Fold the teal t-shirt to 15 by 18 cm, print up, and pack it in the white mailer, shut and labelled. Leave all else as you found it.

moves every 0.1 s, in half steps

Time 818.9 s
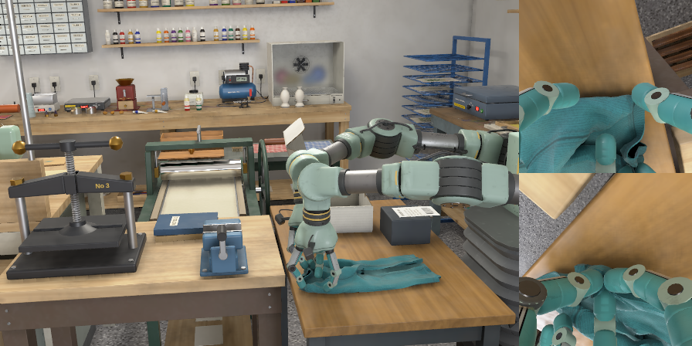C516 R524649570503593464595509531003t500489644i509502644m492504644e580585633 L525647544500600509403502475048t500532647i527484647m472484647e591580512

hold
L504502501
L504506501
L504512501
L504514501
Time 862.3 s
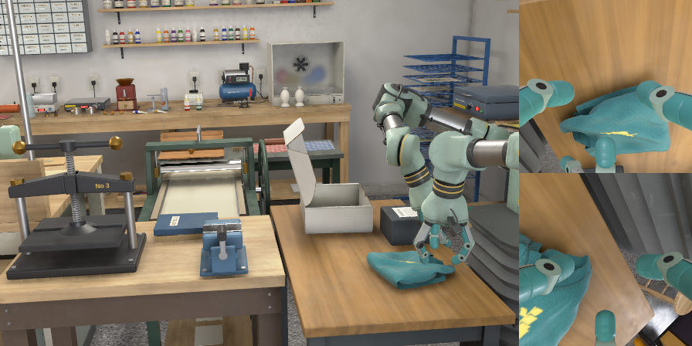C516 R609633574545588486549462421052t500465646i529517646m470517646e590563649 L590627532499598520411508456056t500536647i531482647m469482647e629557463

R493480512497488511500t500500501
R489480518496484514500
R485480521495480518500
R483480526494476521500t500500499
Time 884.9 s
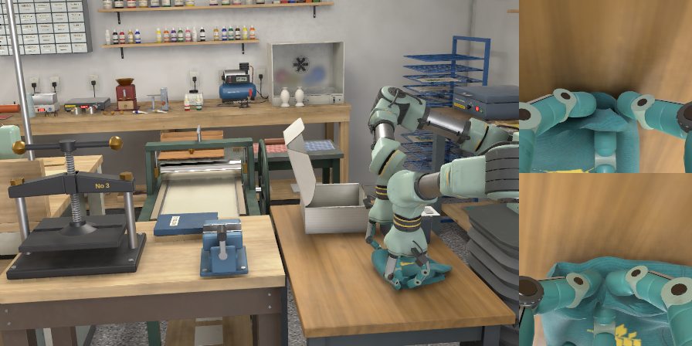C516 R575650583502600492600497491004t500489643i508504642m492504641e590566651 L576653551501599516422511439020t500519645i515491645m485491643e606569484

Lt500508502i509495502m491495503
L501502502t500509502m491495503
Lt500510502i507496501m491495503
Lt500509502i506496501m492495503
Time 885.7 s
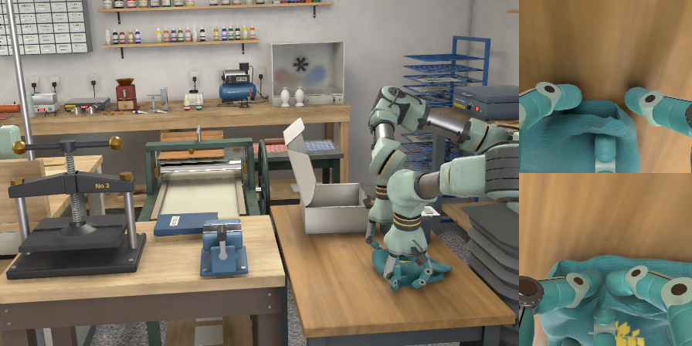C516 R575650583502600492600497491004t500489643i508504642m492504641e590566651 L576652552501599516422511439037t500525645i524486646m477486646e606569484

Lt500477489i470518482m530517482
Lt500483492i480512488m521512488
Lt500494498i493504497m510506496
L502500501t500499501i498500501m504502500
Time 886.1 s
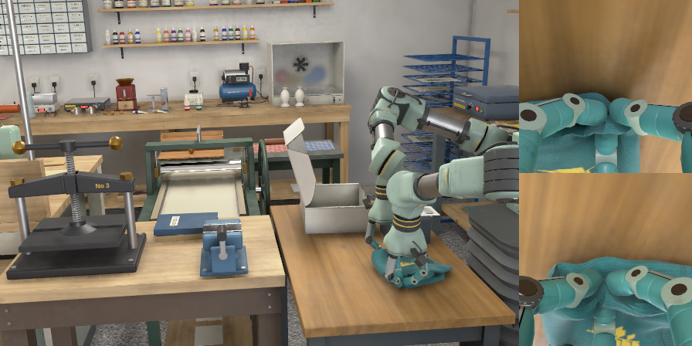C516 R575650583502600492600497491004t500489643i508504642m492504641e590566651 L576653552501599516422511439005t500512641i508497639m490495640e606569484

L502502501t500501502i501498503m502500502
Lt500501502i502498503m500499502
Lt500501502i503497503m499499502
L502504501t500501501m498498502
Lt500503501i503497502m496498503
L503504503t500506502i506496503m493496504
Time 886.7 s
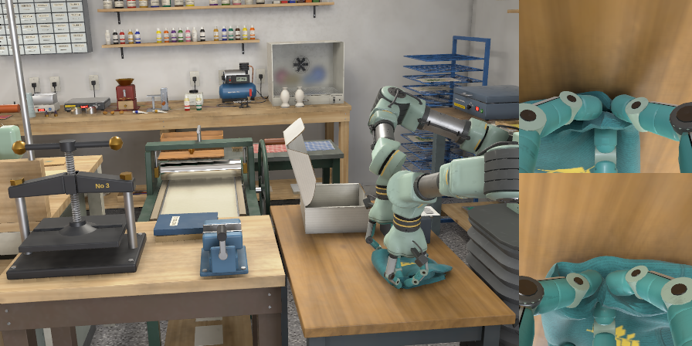C516 R575650583502600492600497491004t500489643i508504642m492504641e590566651 L576653552501599516422511439010t500514644i511494643m490494642e606569484

Lt500508502i508495503m491495504
Lt500507502i508495503m491495504
L501504502t500507503i507495503m490494505
Lt500505502i504498502m493496504
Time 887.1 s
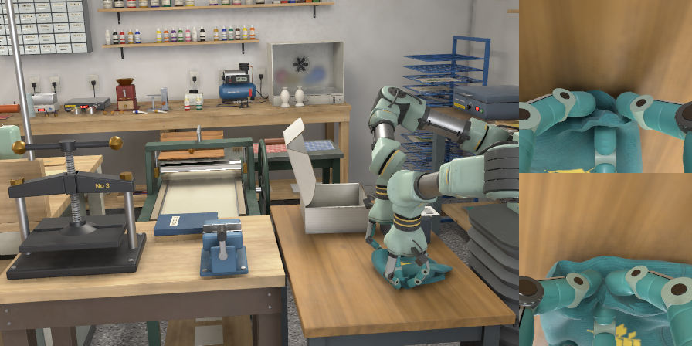C516 R575650583502600492600497491004t500489643i508504642m492504641e590566651 L577653552501599516422511438019t500518645i516491645m486492644e606569484

Lt500498499i495503498m503502499
L502504501t500491496i487508493m511507494
Lt500487495i483510491m514509492
Lt500488494i484509490m515510491
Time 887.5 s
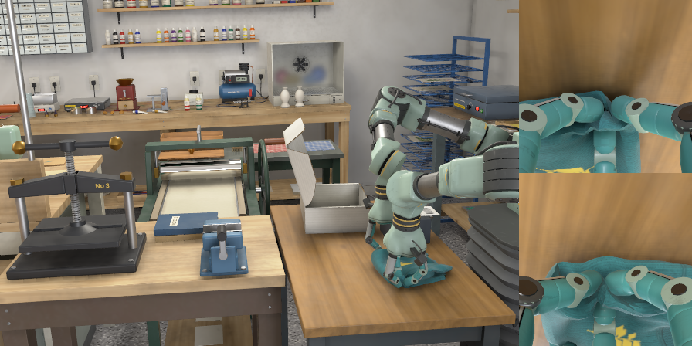C516 R575650583502600492600497491004t500489643i508504642m492504641e590566651 L576653552501599516422511439007t500513643i508495642m490494642e606569484

Lt500485492i482510487m519511487
L502502501t500487493i484509489m517510489
Lt500489495i486508491m515509491
Lt500491496i487507493m514508493
L502504501i489506493m512507493
Lt500489494i486508491m515509491
L502504501t500485492i482510488m519511488
Lt500484491i480511486m521512486
Lt500482490i478512484m522513484
L503504503t500482489i478512483m523513483
hold
L504502505
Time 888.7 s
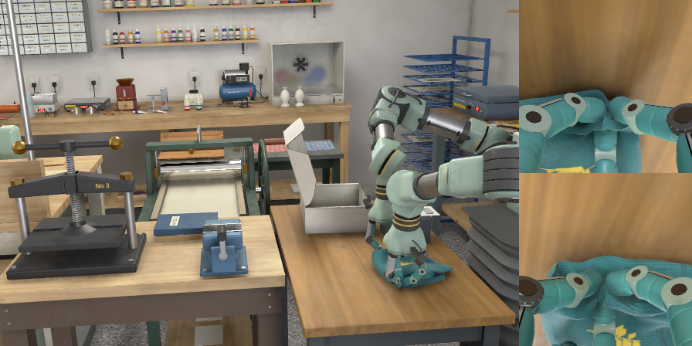C516 R575650583502600492600497491004t500489643i508504642m492504641e590566651 L576653553501599516422511438004t500512644i508496642m491495642e605569485

hold
hold
hold
L503504503
hold
hold
L502502501
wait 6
L502502501502498499500
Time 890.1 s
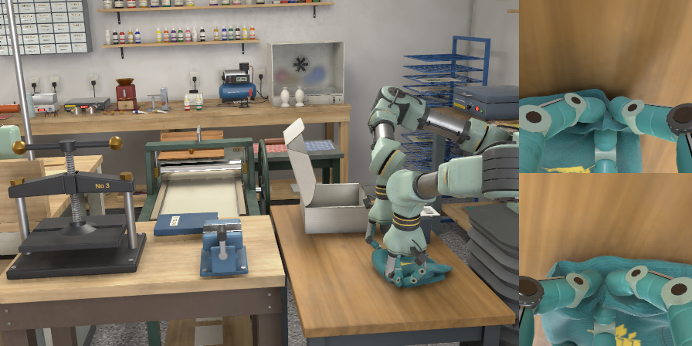C516 R575650583502600492600497491004t500489643i508504642m492504641e590566651 L576653553501599516422511438004t500512644i508496642m491495642e605569485

R501498504 L502502501504496499500
R500498506 L502500501506492500500
R498498509 L502498501508488500500
R499496511 L502498499509486502500
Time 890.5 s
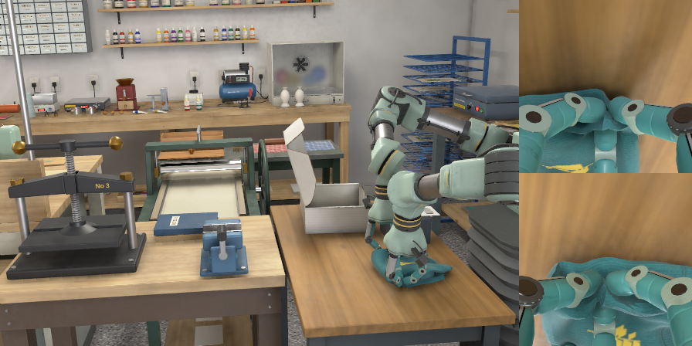C516 R575650584502600492600497491004t500489643i508504642m492504641e590566652 L576653553500598519425513436004t500512644i508496642m491495643e606570483

L504496499511484501500
R500496508498500501500t500510494i487493491m513494492 L504496499511484501500
R502498506t500495501i503503501m497503502 L504494499511484501500
R502498506t500484503i515510504m485510505 L502496499509488502500t500484490i480511485m521512485
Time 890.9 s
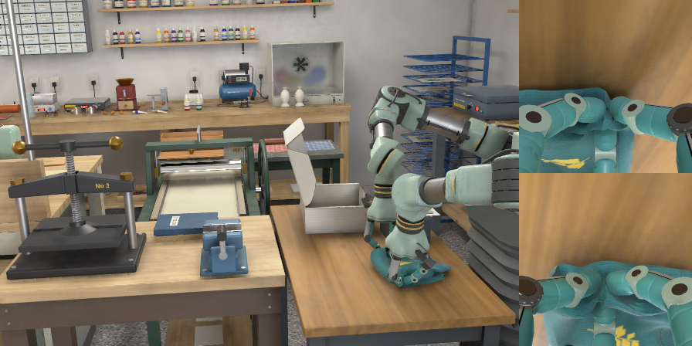C516 R574650585502600492600497491006t500487643i509504642m491504642e590566654 L577652553498597525431517430004t500512644i508496642m491495643e608572479

R502496506t500482503i517511504m483511505 L502496499506492500500t500489495i487507492m514508492
R501496504498498501500i514508503m484510503 Lt500494498i492504496m508505496
R501494504498498499500t500496501i506503501m494504501
R501494504m499501500 Lt500493497m509505495
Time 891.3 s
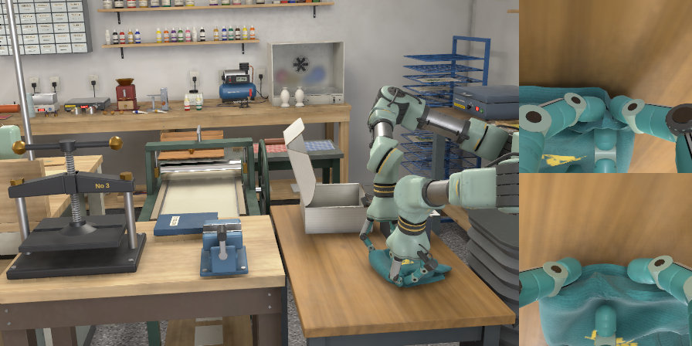C516 R574649585502600491600497492043t500470646i525514646m474516647e590566655 L577652553497596528433519428005t500512645i508496643m491495644e609573477

R501492504498498499500t500496500i505503500m497501500 Li491504495
R500490500
R499484498498496501500 Lt500492496
R497480497498494501500
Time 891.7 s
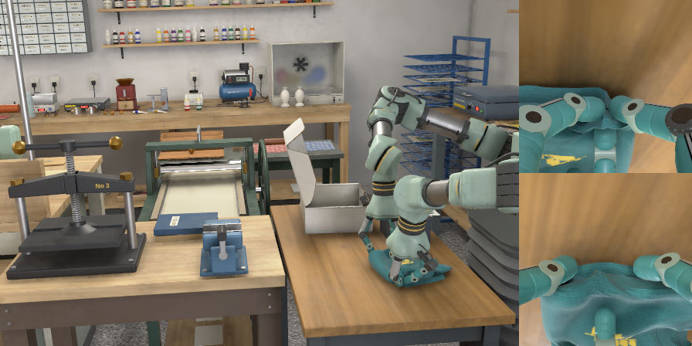C516 R574648586503599490600496493051t500466646i529517646m471516647e591566656 L576652553497596528433519428005t500512645i508496643m491494644e609573477

R494476495498492501500
R494478495496492501500
R492482494496490501500
R489490493498490499500
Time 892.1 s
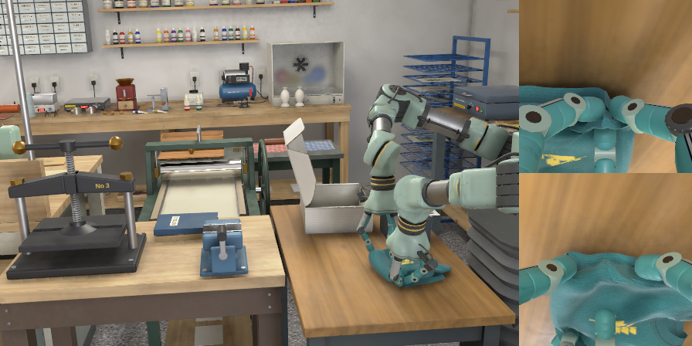C516 R573645585503599488600497498052t500466646i530517646m471517647e591565656 L576652553497596528433519428005t500512645i508496643m491494644e609573477

R486496488499490496500
R483502484498488494500
R480504481498488492500
R483502484498490494500
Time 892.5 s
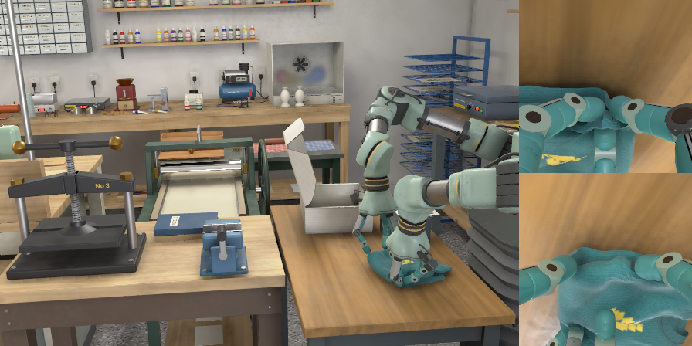C516 R569645582507599487600494505052t500466646i530517646m471517647e590566653 L576652553497596528433519428005t500512645i508496643m491494644e609573477

R486502488499492496500
hold
hold
R502498499500500500500
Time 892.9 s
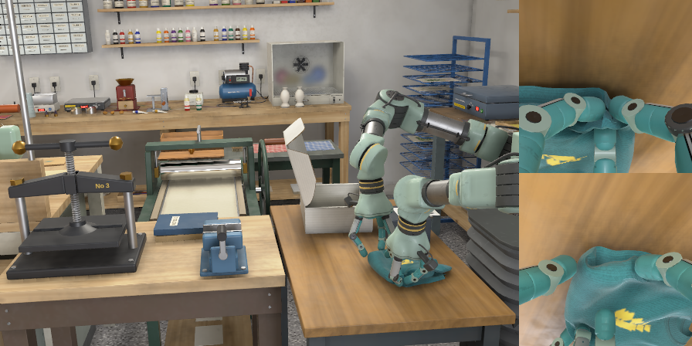C516 R567645580509599487599492509052t500466646i530517646m471517647e589568651 L577652553497596528433519428005t500512645i508496643m491494644e609573477

hold
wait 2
R502502501
R501508504
R501516504
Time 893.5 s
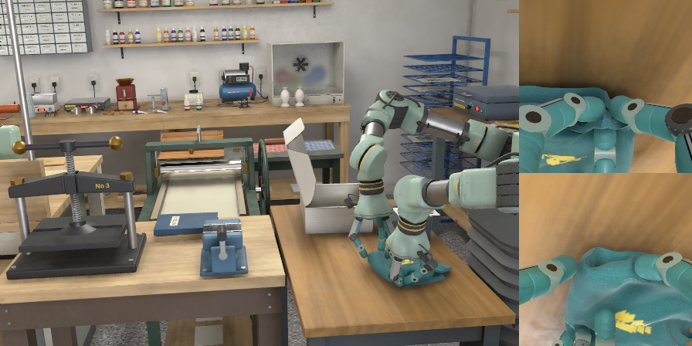C516 R567646580509599487599492508052t500466646i530517646m471517647e589568650 L577652553497596528433519428005t500512645i508496643m491494644e609573477

R502522506501500498500
R501522504
R501518504
hold
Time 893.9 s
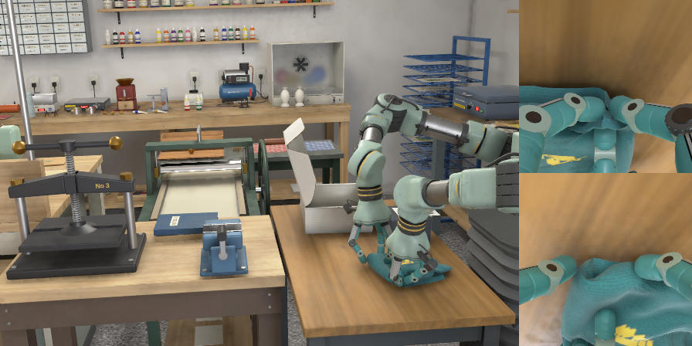C516 R567650581511599488599490508052t500466646i530517646m471517647e588571650 L576652553497596528433519428005t500512645i508496643m491494644e609573477

hold
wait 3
R502502499
R502504499
R502508499
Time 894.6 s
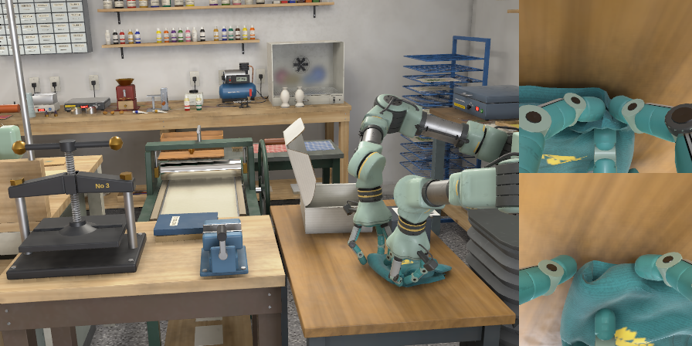C516 R567651581510599488599490508052t500466646i530517646m471517647e588571650 L576652553497596528433519428005t500512645i508496643m491494644e609573477

R502506499
R504508501
R504508501
R506508498m500501500
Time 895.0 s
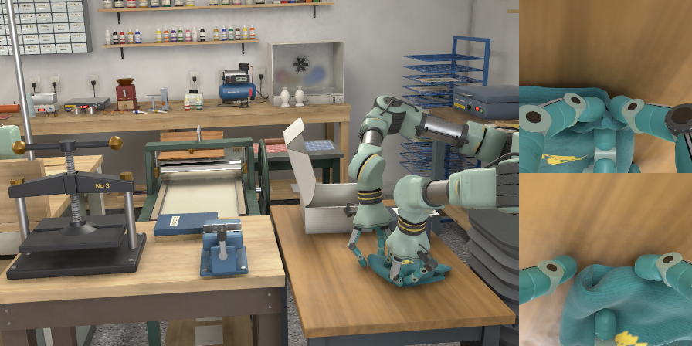C516 R567652581510599488599491508052t500466646i530517646m471516646e587572650 L576652553497596528433519428005t500512645i508496643m491494644e609573477

R506508498t500502500i498499500m501500500
R506506498t500505499i493496498m507496498
Rt500514496i482490494m518490493
Rt500519493i477487490m524486489
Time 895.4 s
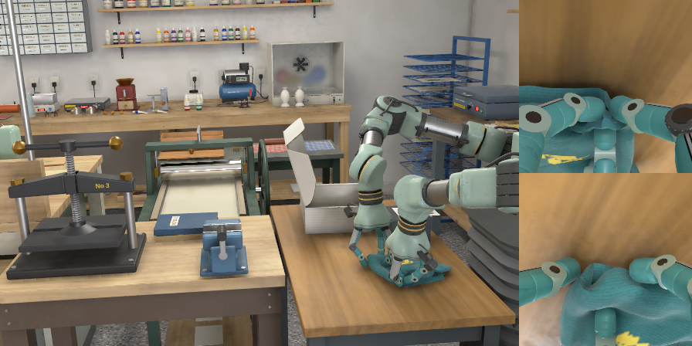C516 R567653580510599488599491508037t500472645i522513644m477513644e587572650 L576652553497596528433519428005t500512645i508496643m491494644e609573477

R504502501t500517493i480488490m522488489 Lm510506494
R502500501t500508498i491495497m511494496
R504502501t500501502i500501502m503499501
Rt500498503i503503504m500501503
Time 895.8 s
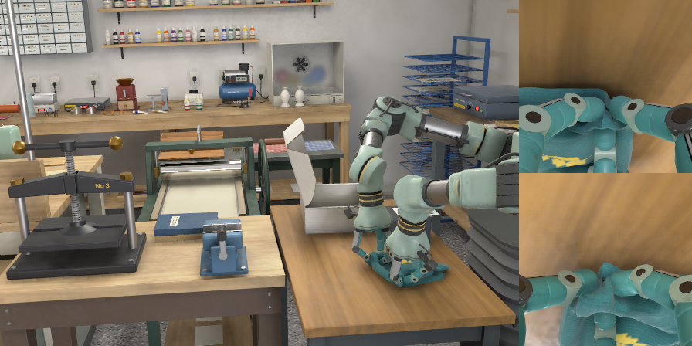C516 R568653580510599488599491508012t500484642i511505640m488507641e587573650 L576652553497596528433519428005t500512645i508496643m491494644e609573477

R504504499t500498503i504503504m499501503
Rt500498502m498501503
Ri503502502m497502503
Rt500496502i505503502m495503503
Rt500492502i508505503m491505503
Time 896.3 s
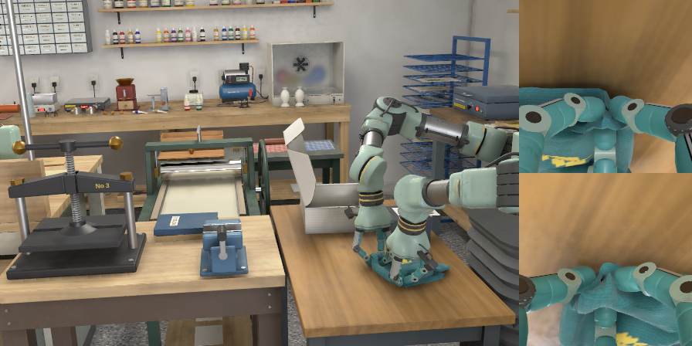C516 R568653580510599488599491508016t500483644i514508643m487507643e587573649 L577652553497596528433519428005t500512645i508496643m491494644e608573477

R504504501t500490502i510506503m489506503
Rt500490503i510506503m489506504
R502504501t500490503i509506503m489506504
Rt500492503i507504503m492504504
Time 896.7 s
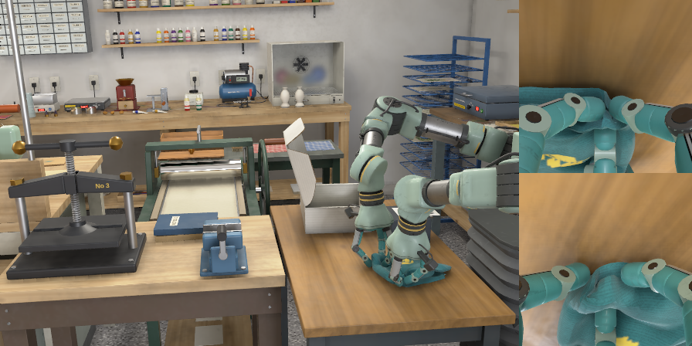C516 R568653580510599488599491508030t500477645i520512645m480512645e587572649 L577652553497596528433519428005t500512645i508496643m491494644e609573477

R502504499m493504503
Rt500498502i503501502m498501502
Rt500507498i491494496m510494496
R504504499t500517493i479487489m522487488
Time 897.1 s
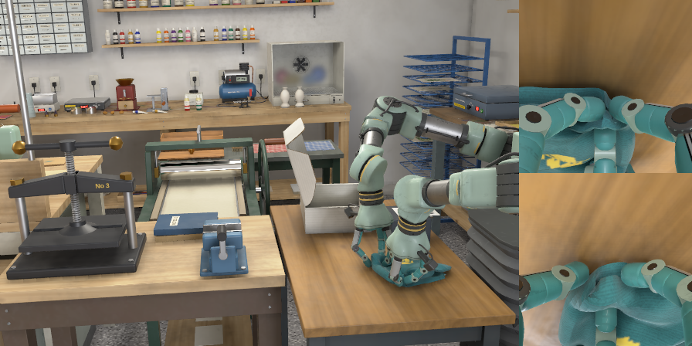C516 R568653580510599488599491508024t500479645i516510644m483510644e587572649 L576652553497596528433519428005t500512645i508496643m491494644e609573477

Rt500521490i475485485m526484484
R504500501t500513494i484490491m518490490
R504500501t500508497i490495495m512493494
R504502501t500505499i493497498m508495497
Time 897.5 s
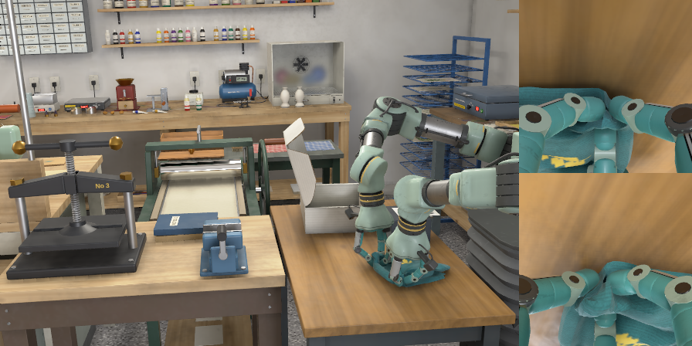C516 R568653579510599488599491508009t500486643i510504642m489506642e587573649 L577652553497596528433519428005t500512645i508496643m491494644e609573477

R504504499t500503500i496499500m505498499
Rt500501500i499501500m502499500
Rt500500501i501502501m501500501
Rt500500501i501502502m500500502
Rt500499501i502502502m499501502
R504506499t500496502i506504503m494503503
Rt500503500i498500500m502498500
R504506499t500509496i490495495m510494495
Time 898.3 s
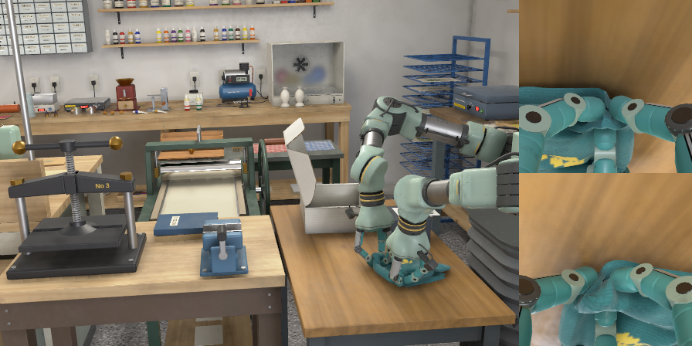C516 R568653579510599488599491508011t500485645i511506643m489507644e587572649 L577652553497596528433519428005t500512645i508496643m491494644e608573477

R506504498t500512494i486493492m514492492
Rt500513494i484492491m516490491
Rt500517490i479489486m521487486
R504504501t500519489i477488484m523486484
R504504499t500520488i477488483m523486483
R506504498i477488483
Rm523486483
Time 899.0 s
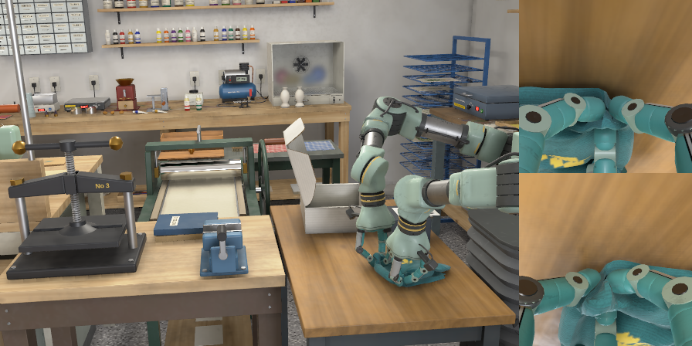C516 R569653579510599488599491508007t500487644i510504643m490506643e587572648 L577652553497596528433519428005t500512645i508496643m491494644e609573477

R506504498
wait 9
R506500498 L502494501501498502500
R506496500501500502500 L502490501499498502500
R508490500499500502500 L504484501497498503500
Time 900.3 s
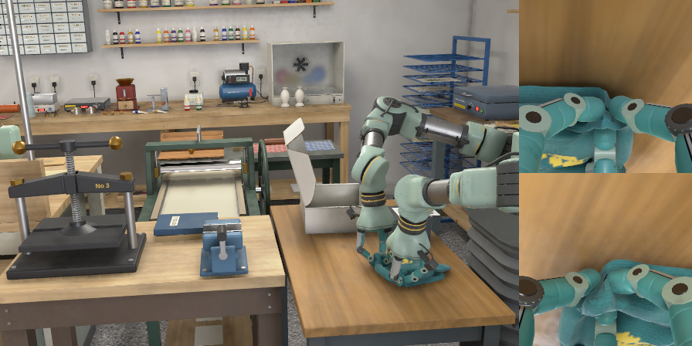C516 R569653579510599488599491508007t500487644i510504643m491506643e587572648 L577652553496596528434518428005t500512645i508496643m491494644e609572477

R509482502499502504500 L507480502
R511474503498502507500 L509474503495496504500
R511466503498504507500t500515492i482491489m518490489 L509470503495496504500
R511462503498504507500t500509496i489495495m510494495 L511466503493494504500
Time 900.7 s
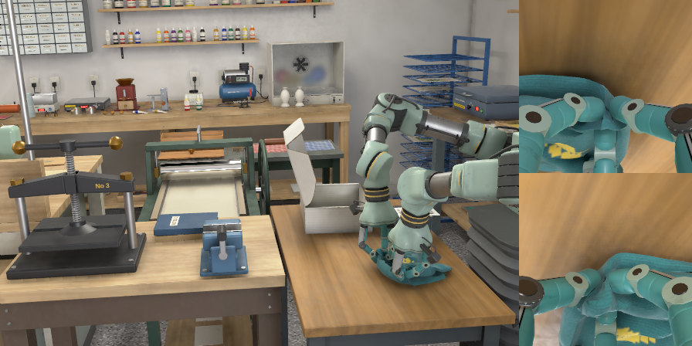C516 R570650579507599487600494507007t500487644i510504643m491506643e588569650 L577648553494597525435515426005t500512645i508496643m491494644e610569478

R511460503500504506500t500507497i491496496m509495496 L509464503493496504500
R511462503500504508500m509494495 L509464503493496504500
R509464503500504508500t500509496i490495495m510494495 L509466502493496504500
R509468503 L509468502493496504500
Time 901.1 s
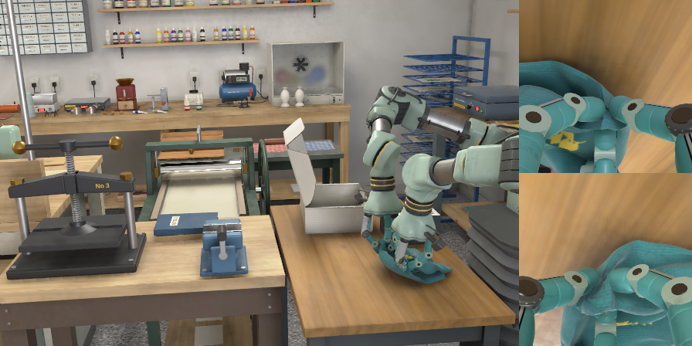C516 R572643579502599486600498504008t500487645i510504644m490506644e590565652 L579642554491597521436511424005t500512645i508496643m491494644e611564480

R509470503499502504500 L509472502495496504500
R507476502499502504500i489495494m511493494 L507478502
R506482500 L505484503498498501500
hold
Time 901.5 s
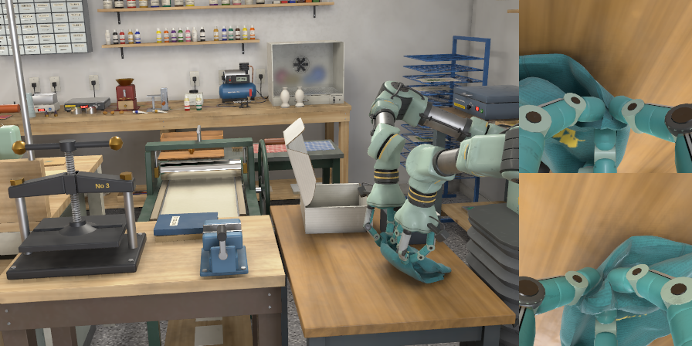C516 R572639580499599486600501503008t500487645i510504644m490506644e592562653 L579638554489598519438508422005t500512645i508496643m491494644e612560481

hold
R502498501
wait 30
R504492501 L504492501499500502500
R507488502499500502500 L507488502
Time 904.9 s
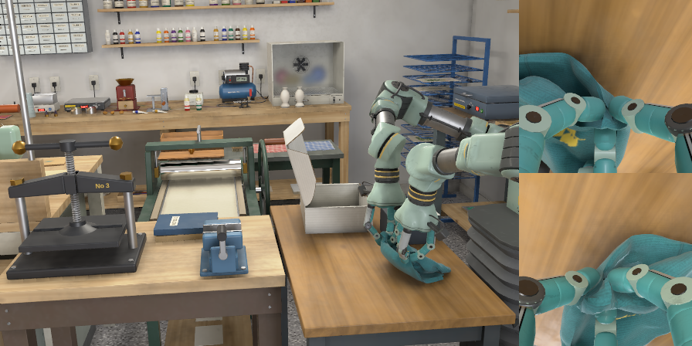C516 R573639579499599486600501503008t500487645i510504644m490506644e592562653 L579638554489598518438508422005t500512645i508496643m491494644e612560481

R509478503499502504500 L513478502497498505500
R514470506498502507500 L518470505497496505500
R519460507498502509500 L523462506496496507500
R521452508497502509500 L523456508494496508500
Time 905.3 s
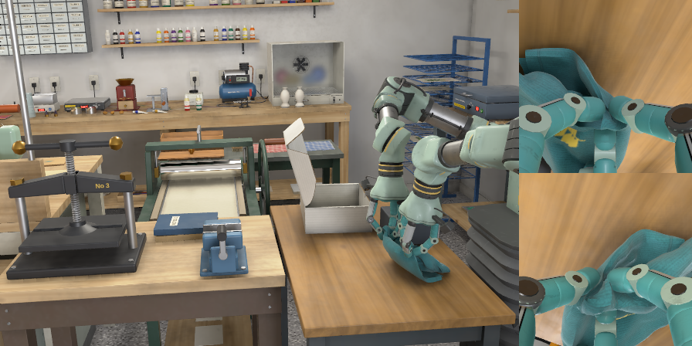C516 R574635580496599485600505502008t500487645i510504644m490506644e594559655 L582634554486598516439504421005t500512645i508496643m491494644e614556482

R523448508497502511500 L525450507495496510500e521456515
R523444508497504511500 L525446507495496510500
R523444508497504511500 L525444505495496510500
R523444508497504511500 L523446506495496510500
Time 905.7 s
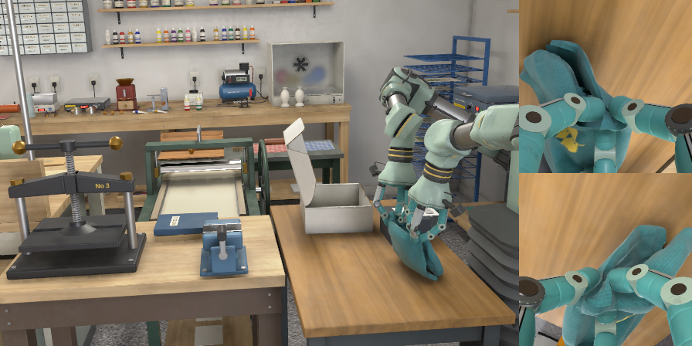C516 R578626581489598483599511500008t500487645i510504644m490506644e598553658 L585625555480597513440498420005t500512645i508496643m491494644e618548484

R521446506497502511500 L516448506495494510500
R520448504499504511500t500510495 L514450504494496508500
R518450503498506509500 L507450502496500507500
R516452504500510506500 L504452501498504507500
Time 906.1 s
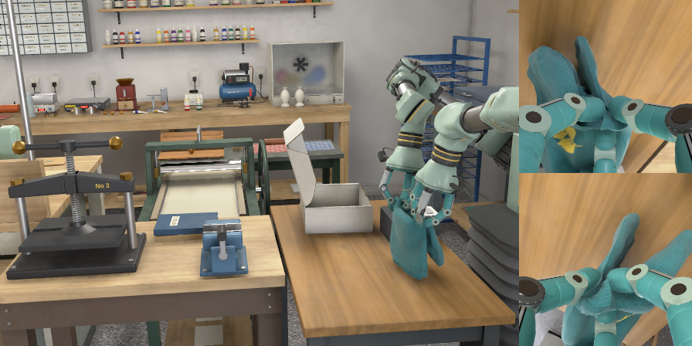C516 R581617582482597482598518497008t500487645i510504644m490506644e603547661 L587617556474596509443492419005t500512645i508496643m491494644e622542486

R515450502500512506500 L502452499498508507500
R517450501500514506500e527466498 L502450499498508507500
R517448501500516506500e529464498 L502448499498510507500
R517446501498516507500e529466498 L502446501500510506500
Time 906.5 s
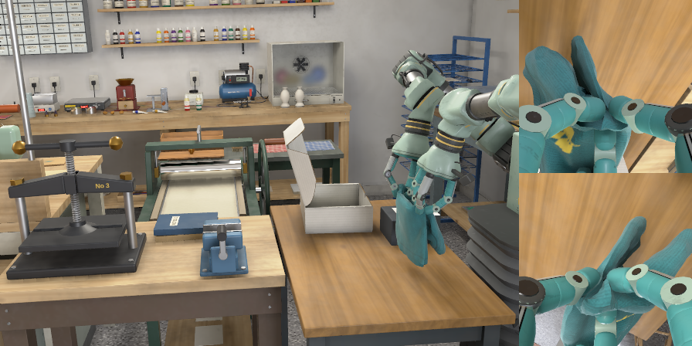C516 R583609583477596483597521490008t500487645i510504644m490506644e608541661 L587609556471595509439489421005t500512645i508496643m491494644e626538485

R517446501498516507500 L502446501500510506500
R515444502498516507500 L502446499498510507500
R515446502500518506500 L500446500498510507500
R515448502500518506500 L500446500498510507500
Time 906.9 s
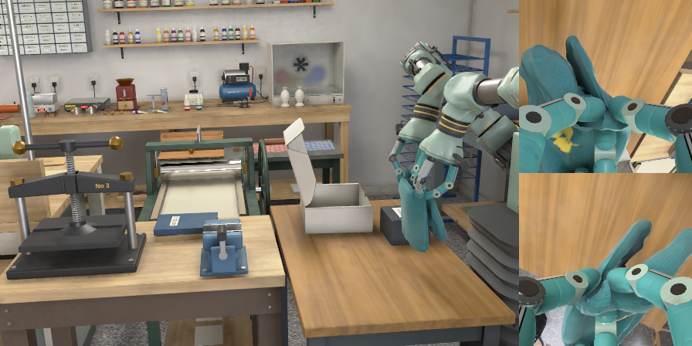C516 R585599583472595485595525480008t500487645i510504644m490506644e613536661 L587599556468594511435486425005t500512645i508496643m491494644e630535484

R515452500500516506500 L502450501499510504500
R513454500500516506500 L502452499499508504500
R511456501499514504500 L502458499499508504500
R511460501499514504500 L500460500500506506500
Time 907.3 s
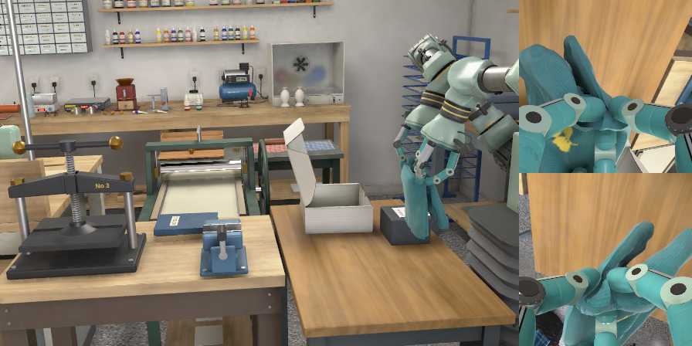C516 R587592583467594488591528471008t500487645i510504644m490506644e618531660 L587591556466593512431484429005t500512645i508496643m491495644e633533484

R511466501499510504500 L502468501499506504500i491505495
R509472502499508504500 L502472501499504504500
R506480500499506504500 L502478501499504502500
R504484501499506502500 L502484499
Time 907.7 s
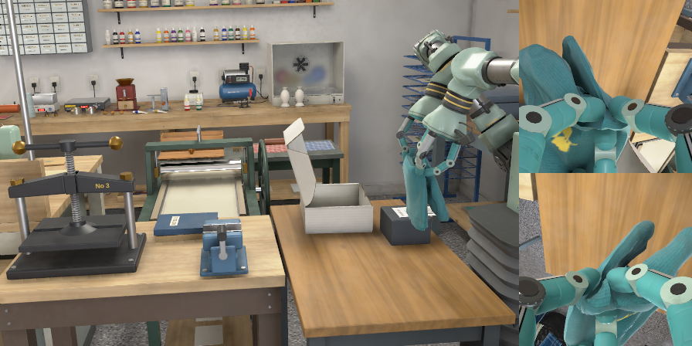C516 R588587583464593489589530465008t500487645i510504644m490506644e621528659 L587587556464592513430482431005t500512645i508496643m491495644e635532484

hold
hold
hold
hold
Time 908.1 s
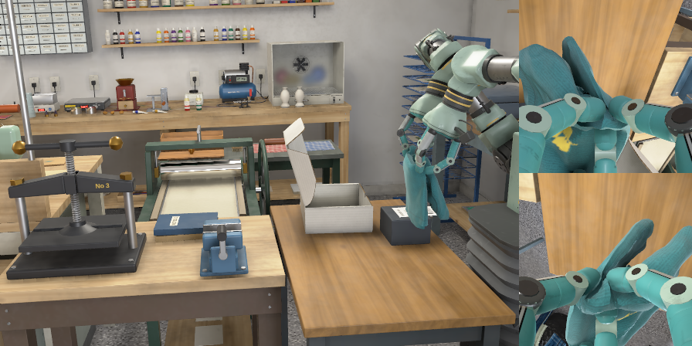C516 R588586583464593489588530464008t500487645i510504644m490506644e621528659 L587586556464592513429482432005t500512645i508496643m491495644e635531484

hold
B500497500
B500490500
B499480500
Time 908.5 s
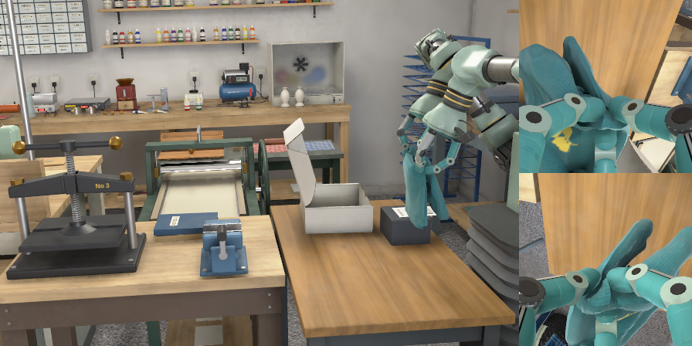C516 R588586584464593489588530464008t500487645i510504644m490506644e621528660 L587586557464592513429482432005t500512645i508496643m491495644e635531486

B498469500
L502496514 B497459500
B497450500
B497443499
